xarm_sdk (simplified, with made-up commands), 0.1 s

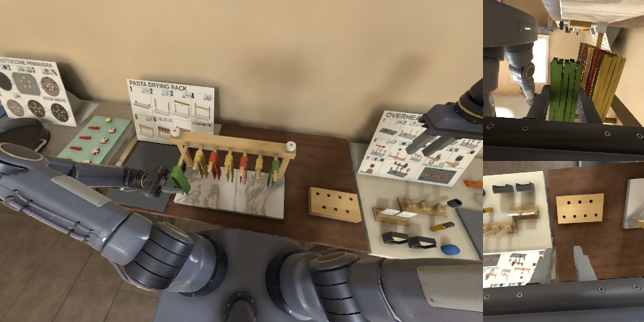R 386 -398 372, 0 0 -100, 0 100 0, 30. L 286 266 160, 0 -100 1, 100 0 0, 37. Base. Camera 42 12 732, 55 9 -83, 16 -99 0
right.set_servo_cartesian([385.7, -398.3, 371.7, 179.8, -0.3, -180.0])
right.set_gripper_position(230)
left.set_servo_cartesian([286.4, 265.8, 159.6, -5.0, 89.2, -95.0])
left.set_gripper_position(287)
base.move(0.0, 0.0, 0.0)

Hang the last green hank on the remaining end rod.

right.set_servo_cartesian([386.0, -398.3, 371.6, 179.8, -0.3, -180.0])
left.set_servo_cartesian([293.6, 265.1, 160.1, -24.4, 89.6, -113.8])
left.set_gripper_position(250)
base.move(0.0, 0.1, 0.0)
